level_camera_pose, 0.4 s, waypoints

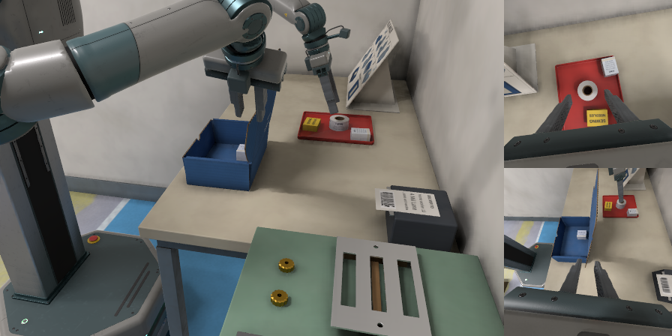R -6 302 748, 4 82 58, 96 14 -26, 31. L 245 453 1176, 33 94 -8, -22 0 -98, 80. Base. Camera 1313, 0 50 87, 100 1 0
R498576437504582558596514474031 L561613544533594492478500402080 B500500500

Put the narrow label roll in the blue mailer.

L564622543
